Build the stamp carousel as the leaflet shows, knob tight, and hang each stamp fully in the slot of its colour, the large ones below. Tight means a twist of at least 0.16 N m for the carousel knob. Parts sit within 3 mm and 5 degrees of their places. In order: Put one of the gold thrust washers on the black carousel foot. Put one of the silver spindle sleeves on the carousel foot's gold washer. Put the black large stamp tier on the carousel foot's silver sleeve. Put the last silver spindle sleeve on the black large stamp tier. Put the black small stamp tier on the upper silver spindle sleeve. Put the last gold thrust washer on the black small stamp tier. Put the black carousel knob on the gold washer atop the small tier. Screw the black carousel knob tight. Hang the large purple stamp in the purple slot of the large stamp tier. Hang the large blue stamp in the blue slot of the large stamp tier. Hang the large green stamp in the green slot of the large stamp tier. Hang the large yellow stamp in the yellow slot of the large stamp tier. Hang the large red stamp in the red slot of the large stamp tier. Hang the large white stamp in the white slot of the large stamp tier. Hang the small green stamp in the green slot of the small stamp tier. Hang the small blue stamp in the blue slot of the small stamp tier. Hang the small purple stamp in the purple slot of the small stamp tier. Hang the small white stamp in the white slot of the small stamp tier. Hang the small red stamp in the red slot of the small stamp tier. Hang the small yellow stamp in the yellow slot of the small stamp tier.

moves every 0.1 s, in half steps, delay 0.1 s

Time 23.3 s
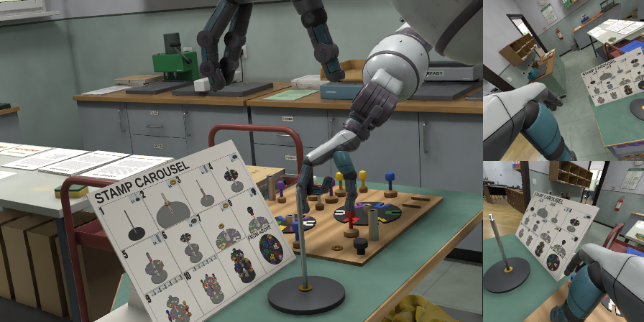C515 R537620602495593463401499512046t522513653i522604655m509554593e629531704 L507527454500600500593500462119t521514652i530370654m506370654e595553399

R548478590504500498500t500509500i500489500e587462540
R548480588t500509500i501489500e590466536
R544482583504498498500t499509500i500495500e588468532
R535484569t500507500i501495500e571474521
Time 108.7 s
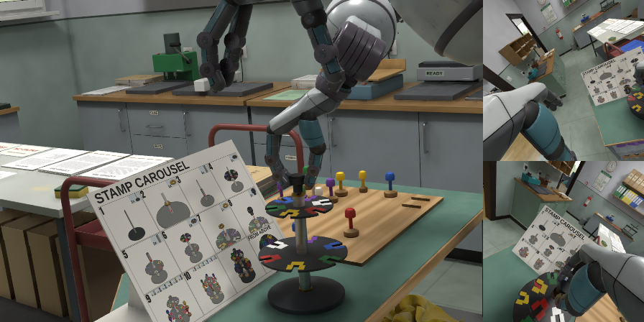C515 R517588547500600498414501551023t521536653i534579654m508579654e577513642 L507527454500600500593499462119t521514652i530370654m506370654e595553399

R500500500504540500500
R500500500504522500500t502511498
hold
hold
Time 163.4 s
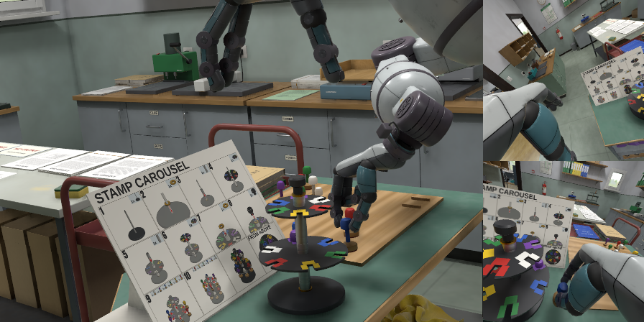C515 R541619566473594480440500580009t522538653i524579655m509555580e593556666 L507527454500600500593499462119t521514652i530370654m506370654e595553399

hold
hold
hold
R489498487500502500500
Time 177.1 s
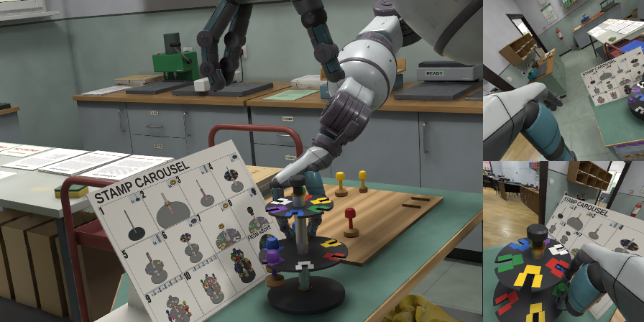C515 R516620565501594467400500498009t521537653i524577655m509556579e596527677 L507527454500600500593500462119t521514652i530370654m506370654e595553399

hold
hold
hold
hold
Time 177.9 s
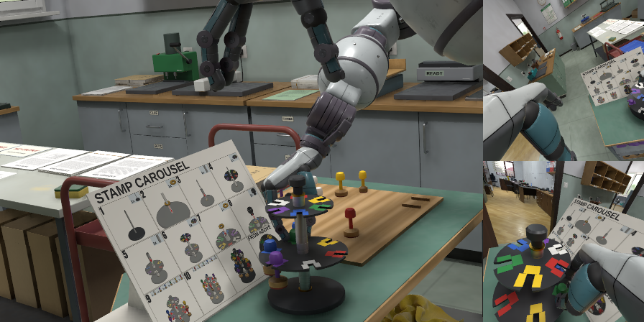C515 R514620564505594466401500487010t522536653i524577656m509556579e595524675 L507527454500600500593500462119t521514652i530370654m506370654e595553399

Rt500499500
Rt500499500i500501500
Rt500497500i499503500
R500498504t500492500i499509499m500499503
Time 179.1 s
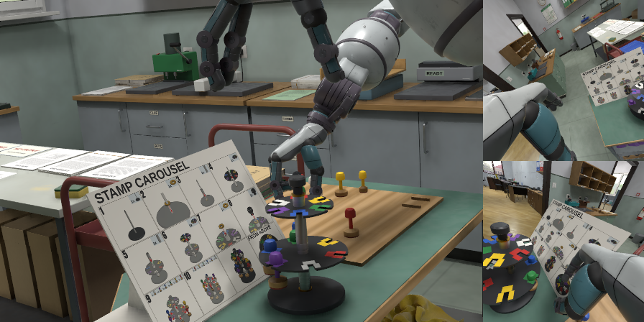C515 R520613592501594466400499496021t522529653i522587654m509554592e614516693 L507527454500600500593500462119t521514652i530370654m506370654e595554399

R550498638500520498500e611496568
R552504638500520498500e614498562
R552502638500518500500e616498554
R550498638500518500500e617496546
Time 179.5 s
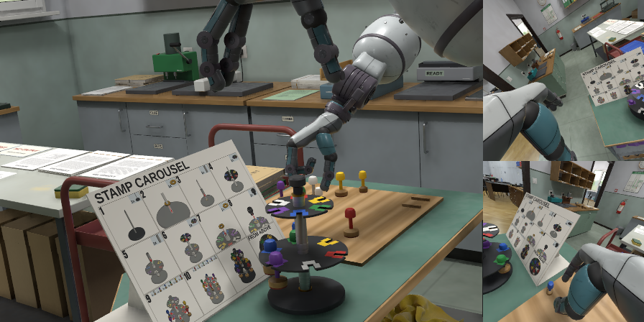C515 R531613620496594466401500510021t522529653i522587654m509554593e637517708 L507527454500600500593500462119t521514652i530370654m506370654e594554399

R550500638500520498500e614496538
R552504638500520498500
R550502638502520498500e618520528
R550502638502520498500
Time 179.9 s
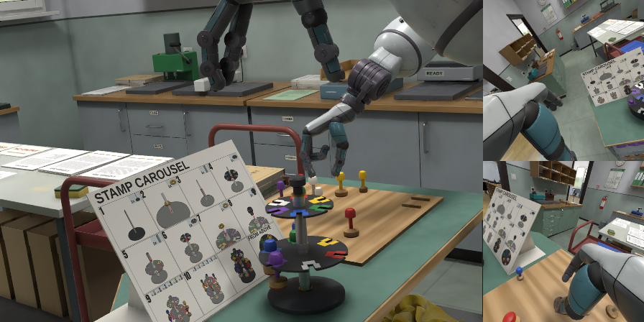C515 R541613649491594466403500524021t522529653i522587654m509554593e662518717 L507527454500600500593500462119t521514652i530370654m506370654e595554399

R552502638500520500500
R552500638500520500500
R552502638500520500500
R549500634500518498500
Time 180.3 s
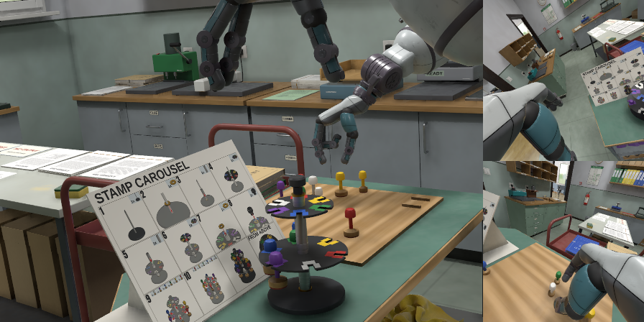C515 R552614677487594468407500537021t522529653i522587654m509554593e685522720 L507527454500600500593500462119t521514652i530370654m506370654e594554399

R544502619500516498500
R535500597502514500500
R522502556
R509500521502504500500
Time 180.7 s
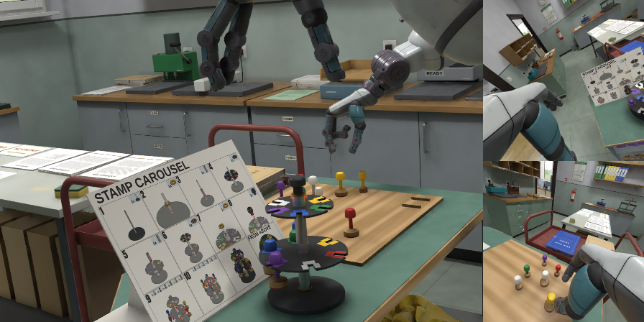C515 R561614701483594470412500548021t522529653i522587654m509554593e700525720 L507527454500600500593500462119t521514652i530370654m506370654e595554399

hold
hold
hold
hold
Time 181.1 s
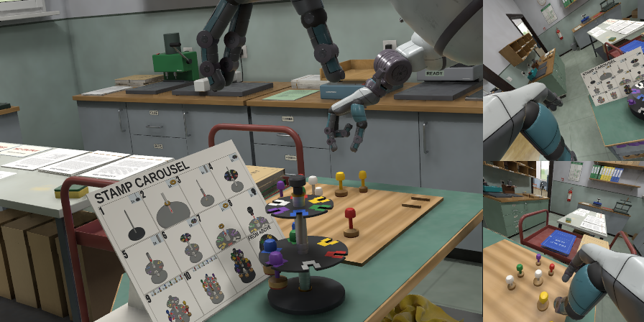C515 R562614704483594471413500549021t522529653i522587654m509554593e702525720 L507527454500600500593500462119t521514652i530370654m506370654e595554399

R493522485
R484546471
R479566460
R479566462
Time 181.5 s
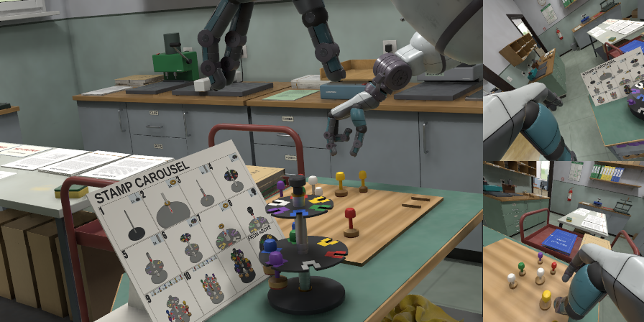C515 R561618701483594471413500549021t522529653i522587654m509554593e699526720 L508527454500600500593500462119t521514652i530370654m506370654e595553399

R484558471
R489542481e468512500
R497522492e484500501
R500508498e494498500
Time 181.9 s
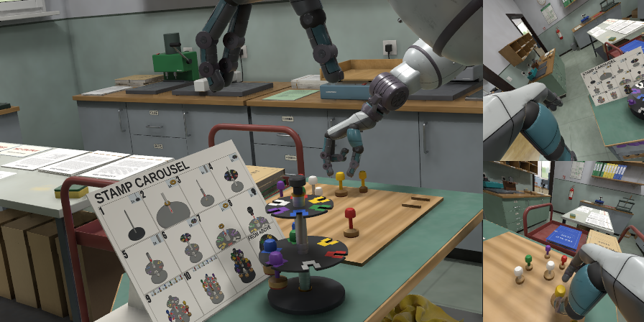C515 R557630695483594471413500549021t522529653i522587654m509554593e691529720 L507527454500600500593500462119t521514652i530370654m506370654e595553399

Re500502500
R498496500
hold
hold
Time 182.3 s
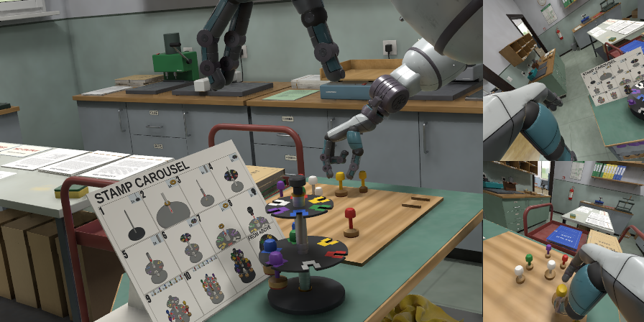C515 R557631695483594471413500549021t522529653i522587654m509554593e690529720 L507527454500600500593500462119t521514652i530370654m506370654e595553399

hold
R500502502t500502500i500498500
R498504502t500506500i501494500
Rt500509500i501491500
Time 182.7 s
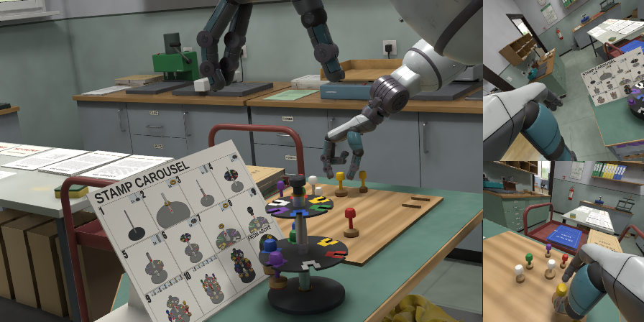C515 R557631695483594471413500549020t522530653i523586654m509554593e690529720 L507527454500600500593500462119t521514652i530370654m506370654e595553399

hold
Rt500502500i500498500m500500499
R500496500t500505499i500495499m500500496
R500470500t500506498i501494498
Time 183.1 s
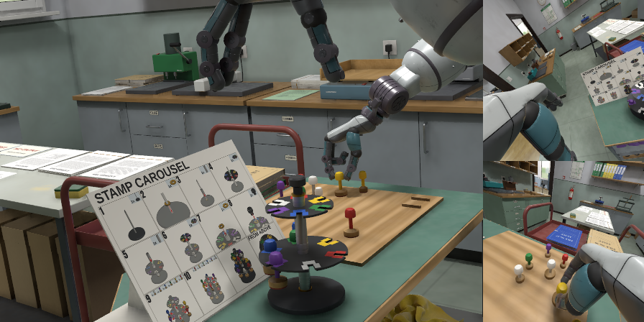C515 R557631695483594471413500549010t522536653i523580655m509555592e689529720 L507527454500600500593500462119t521514652i530370654m506370654e595553399

R500436498t500508498i501492498m500500496
R499404490m500500496
R496396472m500500496e520470499
R487412433500506500500m500500496e492476499
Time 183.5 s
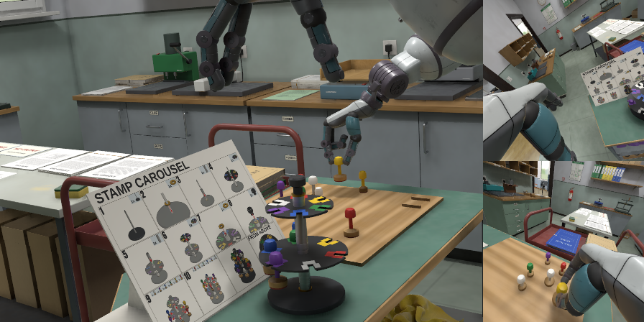C515 R556617694482594471413499550009t521537653i523578654m509555587e693527720 L507527454500600500593500462119t521514652i530370654m506370654e595553399

R481442394500510498500m500500496e460484499
R475474366500514498500e434494501
R472496356500514500500t501507499m500500496e406500497
R472508354500514500500e386504492
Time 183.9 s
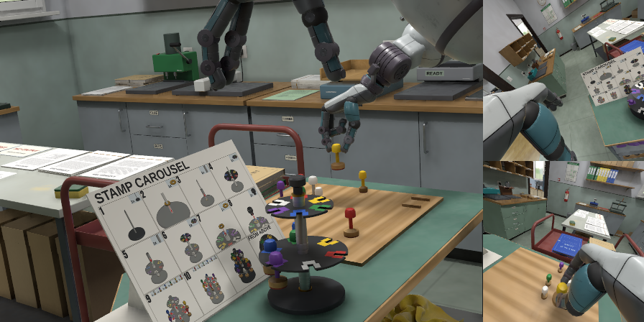C515 R553607672481594472417500556009t521537653i523578654m509555582e688523720 L507527454500600500593500462119t521514652i530370654m506370654e595553399

R472502356500512500500e377502485
R476506356498512498500m500501498e367508477
R476506354500514500500e358510468
R478506354500514500500e349512453
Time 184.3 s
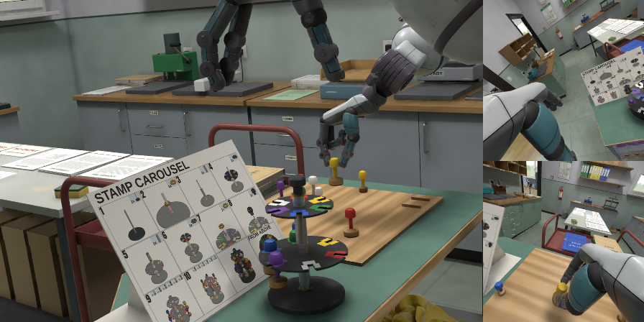C515 R547608643478594473423500564009t521537653i523578654m509555579e663524718 L507527454500600499593499462119t521514652i530370654m506370654e595553399

R482508352500514500500e346518441
R490510353500514500500e349522429
R500510352500514500500e351526417
R512512355500512500500e360532408
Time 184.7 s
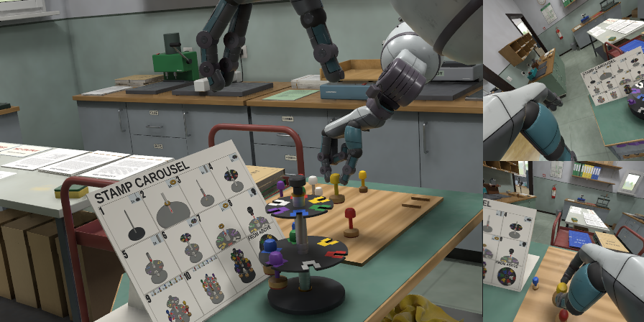C515 R544609613475594476430500571009t521537653i523578654m509556579e633528706 L507527454500600499593499462119t521514652i530370654m506370654e595553399

R524518357500512498500e367540398
R522522357502514500500e370546385
R510524360502514500500e379550373
R488530379e406546385
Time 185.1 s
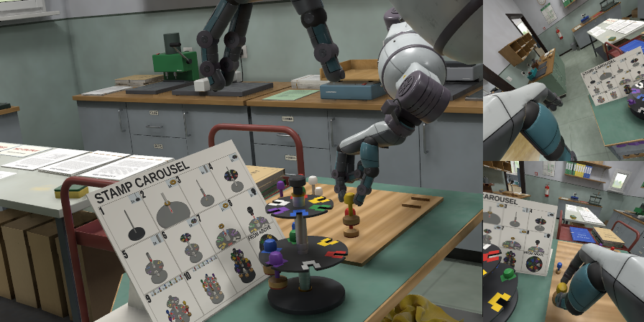C515 R548613584473594478437500578009t521537653i523578654m509556579e605535686 L507527454500600499593499462119t521514652i530370654m506370654e595553399

R467530405e432536407
R454528435e455524431
R455524453e469518450
R472514476498500500500e486510473
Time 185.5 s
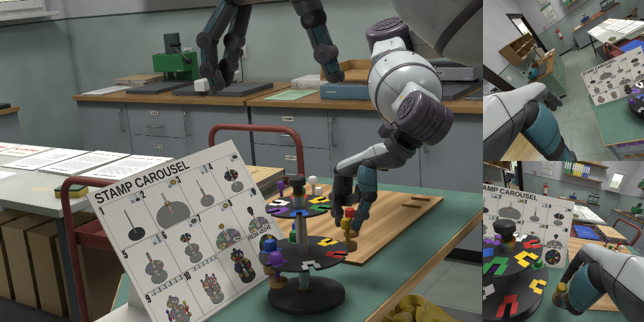C515 R541619566473594480439499579009t521537653i523578654m509556579e590543666 L507527454500600500593499462119t521514652i530370654m506370654e595553399

R489504491
hold
hold
hold
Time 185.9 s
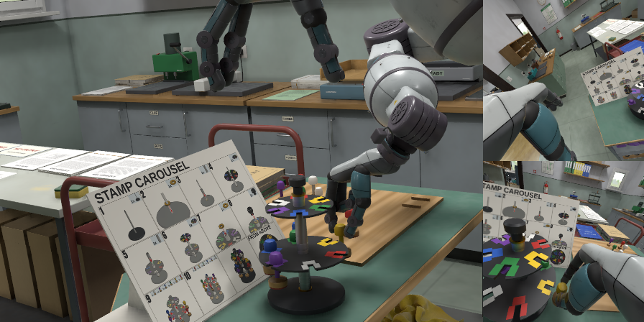C515 R538620564473594479439500579009t521537653i523578654m509556579e588545662 L507527454500600500593500462119t521514652i530370654m506370654e595553399

hold
R489498489
R477496478500502500500
R470496474t502507498i501494499
